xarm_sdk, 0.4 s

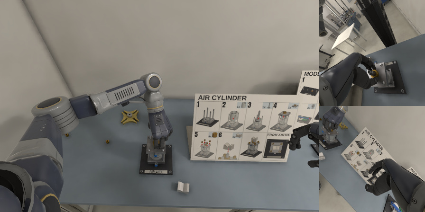R 402 -293 290, 0 0 -100, 87 50 0, 34, tips 15 22 125, 23 71 125, 6 71 125, -10 41 66, -21 39 60. L 431 119 127, -1 1 -100, 83 56 0, 20, tips 15 -25 124, 24 -61 125, 7 -60 125, -11 -43 56, -22 -42 51. Base. Head 15 45. Camera 112 20 668, 68 18 -71, 26 -97 0
right.set_servo_cartesian([402.1, -292.7, 289.9, -179.8, -0.1, 119.9])
right.set_gripper_position(303)
right.move_thumb(15.0, 22.0, 124.6)
right.move_index(23.4, 71.1, 125.4)
right.move_middle(6.0, 71.3, 124.9)
right.move_ring(-9.7, 40.6, 66.2)
right.move_little(-21.5, 38.9, 59.8)
left.set_servo_cartesian([431.5, 118.6, 127.5, -179.9, -0.7, 123.9])
left.set_gripper_position(180)
left.move_thumb(15.2, -25.2, 124.3)
left.move_index(23.9, -61.0, 125.2)
left.move_middle(6.7, -60.2, 125.1)
left.move_ring(-10.5, -43.1, 55.7)
left.move_little(-22.1, -42.1, 50.6)
base.move(0.0, 0.0, 0.0)
head.move(15.0, 45.1)

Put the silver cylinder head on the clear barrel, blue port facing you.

right.set_servo_cartesian([402.3, -292.7, 289.9, -179.8, -0.1, 119.9])
right.set_gripper_position(302)
right.move_thumb(15.2, 22.0, 124.6)
right.move_index(23.3, 71.0, 125.4)
right.move_ring(-9.8, 40.7, 65.5)
right.move_little(-21.3, 38.9, 59.8)
left.set_servo_cartesian([434.1, 120.2, 128.1, -179.9, -0.7, 123.9])
left.set_gripper_position(261)
left.move_thumb(15.3, -19.9, 124.5)
left.move_index(24.5, -66.5, 125.4)
left.move_middle(6.5, -65.7, 125.4)
left.move_ring(-10.8, -43.3, 55.6)
left.move_little(-21.4, -41.6, 50.9)
base.move(0.0, 0.2, 0.0)
head.move(15.0, 44.9)
